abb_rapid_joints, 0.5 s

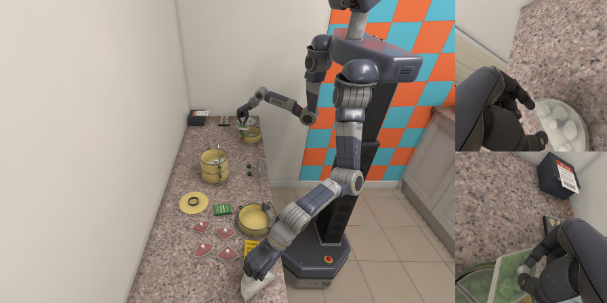R joints 67 4 -42 100 1 -66 3, 443 -378 108, 0 0 -100, 89 -46 0, 1, tips 16 36 124, 16 58 124, 7 45 62, -10 43 56, -22 42 51. L joints 82 32 -43 70 30 -58 -14, 417 601 101, 0 0 -100, -86 -51 0, 19, tips 15 -23 124, 15 -71 125, 6 -43 74, -10 -40 66, -21 -39 60. Torso joints 710. Base. Camera 474 1012 872, 4 -81 -58, -100 -3 -3
T_ROB_R: MoveAbsJ [67.3,4.5,-42.5,99.6,1.3,-66.1,3.4], vmax, fine, tool0;
T_ROB_R: g_MoveTo 1.0;
T_ROB_R: Set_thumb [15.6,35.7,123.5];
T_ROB_R: Set_index [15.9,58.3,124.3];
T_ROB_R: Set_middle [6.8,45.1,62.4];
T_ROB_R: Set_ring [-10.4,43.3,55.7];
T_ROB_R: Set_little [-21.9,41.8,50.9];
T_ROB_L: MoveAbsJ [82.4,32.5,-42.8,69.5,30.1,-58.2,-14.3], vmax, fine, tool0;
T_ROB_L: g_MoveTo 19.0;
T_ROB_L: Set_thumb [14.9,-22.9,124.3];
T_ROB_L: Set_index [15.0,-70.7,125.1];
T_ROB_L: Set_middle [6.3,-43.0,74.5];
T_ROB_L: Set_ring [-9.8,-40.4,66.0];
T_ROB_L: Set_little [-21.3,-39.0,59.6];
Set_torso [709.6];
Set_base [0.0,0.0,0.0];

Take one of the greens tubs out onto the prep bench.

T_ROB_R: MoveAbsJ [55.8,23.0,-47.4,83.8,5.9,-63.7,18.5], vmax, fine, tool0;
T_ROB_R: g_MoveTo 0.0;
T_ROB_R: Set_thumb [16.7,47.9,119.4];
T_ROB_R: Set_index [17.9,45.8,119.3];
T_ROB_R: Set_middle [6.8,45.2,62.4];
T_ROB_R: Set_ring [-10.7,42.9,55.6];
T_ROB_R: Set_little [-21.4,41.7,50.9];
T_ROB_L: MoveAbsJ [82.5,32.4,-42.8,69.4,30.1,-58.0,-14.4], vmax, fine, tool0;
T_ROB_L: g_MoveTo 19.1;
T_ROB_L: Set_thumb [14.3,-22.6,124.2];
T_ROB_L: Set_index [14.7,-70.6,125.1];
T_ROB_L: Set_middle [6.2,-43.2,74.7];
T_ROB_L: Set_ring [-9.9,-40.4,66.1];
T_ROB_L: Set_little [-21.1,-39.2,59.7];
Set_base [0.1,0.1,0.0];
